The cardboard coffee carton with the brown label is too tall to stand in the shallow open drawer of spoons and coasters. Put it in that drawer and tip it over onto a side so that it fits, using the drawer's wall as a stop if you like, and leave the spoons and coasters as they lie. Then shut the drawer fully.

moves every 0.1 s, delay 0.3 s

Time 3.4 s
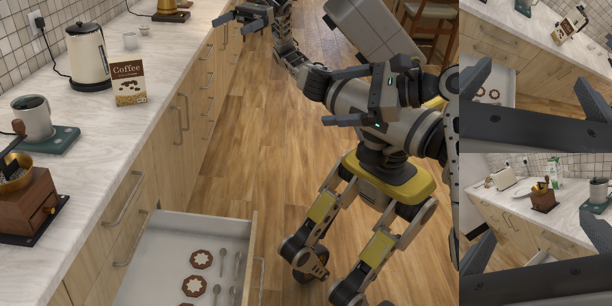C535 R502577506427516434434506575110e557624586 L553584415417535544529461587110e613626355

hold
R497501502
R491503505501500499493
R482506510502501498500
R472511516504503497492
R464514521505504495500
R459515524506505493494
R457516525507505493500
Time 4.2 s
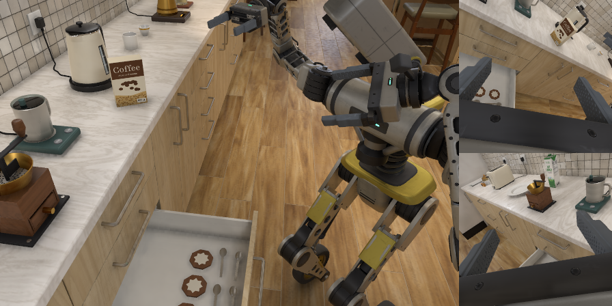C535 R496579509426519435435506575096e558624586 L553584415417535544529461587110e613626355

R457516525507505493493e483494495
R457516525507505492500
R457516525507506492496
R457515526507506492500
R457514526507505492500
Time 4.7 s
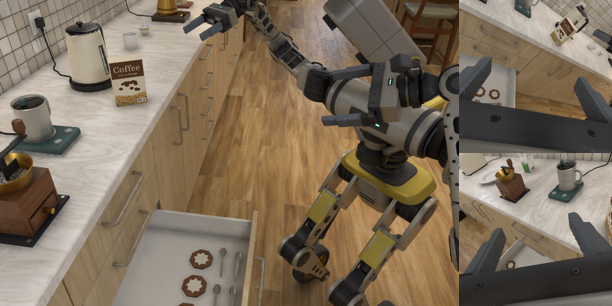C535 R474588522425536444442504581084e554621585 L553584415417535544529461587110e613626355

R457515526507505492500
R458514526506506492500
R458513526506506492500
R457514527506506491500
R459514525505505492500
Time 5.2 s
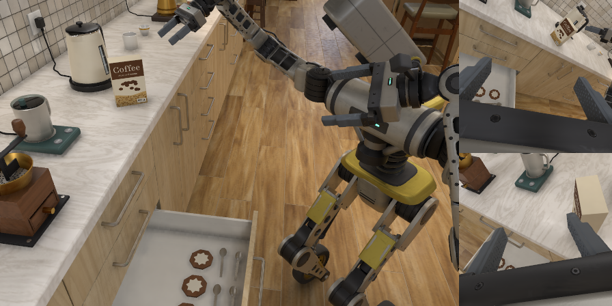C535 R451596536427554457450502587080e540618579 L553584415417535544529461587110e613626355

R463512523505505493500e465491463
R471508518504504494500
R481504512503503496500
R490502507502502498500
R496499503
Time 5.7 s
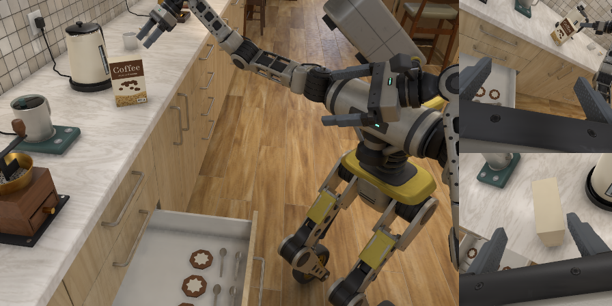C535 R429604549434568468457501590080e518618561 L553584415417535544529461587110e613626355

hold
hold
R499500500
R497504499500501500500
R494510497
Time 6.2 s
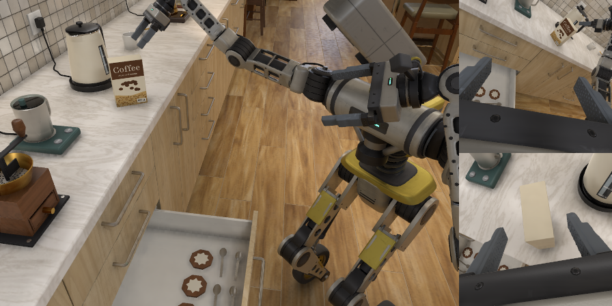C535 R426605552436571471459500591080e514613555 L553584415417535544529461587110e613626355

R490518495500502500500
R487526493
R485531492500501500500
R485532493500501500500
R487528494
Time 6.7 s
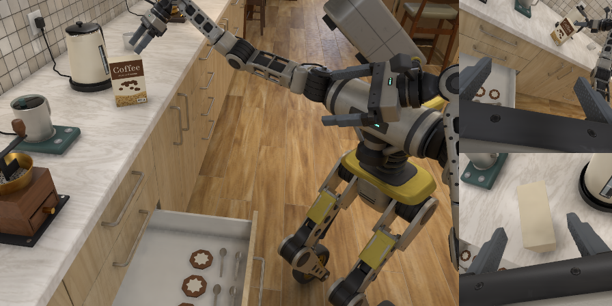C535 R422610550435571473461500592080e514615555 L553584415417535544530461587110e613626355

R490523496
R494515497
R497508499
R499503500
hold
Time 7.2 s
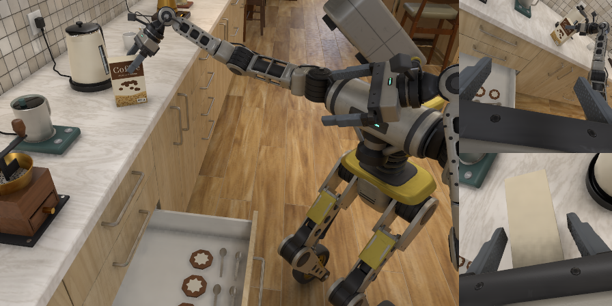C535 R416625547435571473462500593080e514621556 L553584415417535544529461587110e613626355

R500500500
R500500500500500500460
R500500500500500500460
R500500500500500500460
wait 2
R500500500500500500460
R500500500500500500490
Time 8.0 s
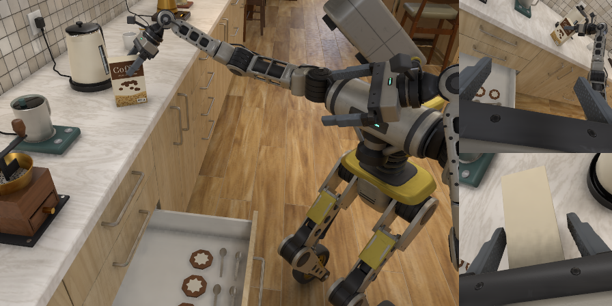C535 R415627547435571473462500593080e514622556 L553584415417535544529461587110e613626355

R500500500500500500490
R500500500500500500490
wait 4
R505495498
R511489497
R521479494
R531471490
R539472485499498501500
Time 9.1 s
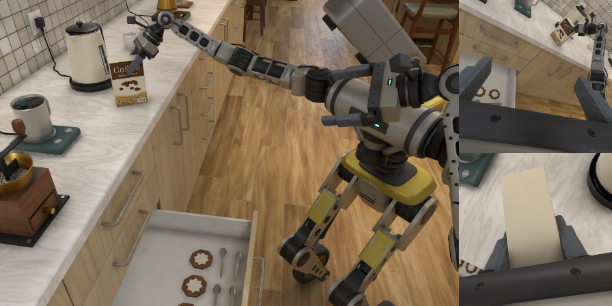C535 R416626546435571473462500593049e515622557 L553584415417535544529461587110e613626355

R544478481499496501500
R547487476500493501500
R548495472500490501500
R546505469500488500500
R543513468500488500500
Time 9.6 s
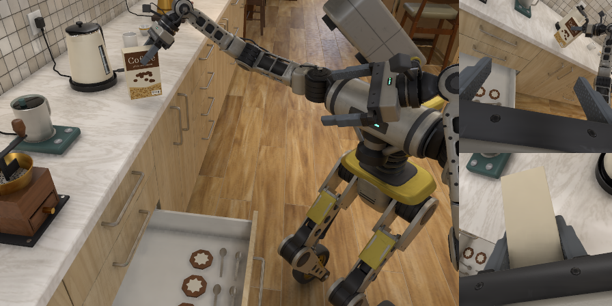C535 R432615540435571472460500592049e524621567 L553584415417535544530461587110e613626355

R539521467499487500500
R535527466499487500500
R529533467500487500500
R524537467500487500500
R518540468500487500500e505503503
